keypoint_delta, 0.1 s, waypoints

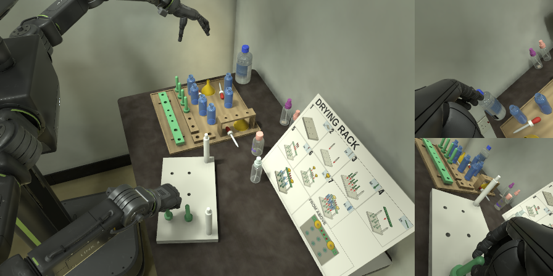R -117 771 444, 2 100 8, 66 -7 75, 3, tips 12 29 104, 20 46 105, 5 42 104, -8 36 47, -18 35 43. L -54 611 1023, 12 99 -6, -97 10 -23, 81, tips 13 10 103, 18 -89 104, 3 -90 105, -11 -90 102, -24 -88 86. Base. Camera 875, -1 75 67, 100 1 0

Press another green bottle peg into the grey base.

R500500500503500504497501498t502510497i498491496m501501499r500499500l501498501 L500500500500500501500500501 B500500500
